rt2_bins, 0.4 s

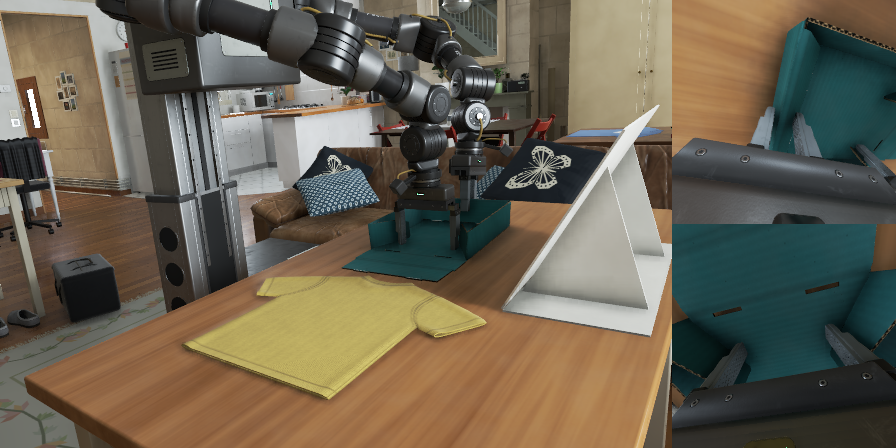R 486 53 15, 0 0 -100, -100 10 0, 110. L 516 258 45, -1 -16 -99, -9 -98 16, 27. Base. Camera 862 -961 338, -49 84 -24, 87 49 -8

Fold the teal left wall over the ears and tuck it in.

0 128 128 128 128 128 128 0 126 132 123 151 125 128 230 128 128 128
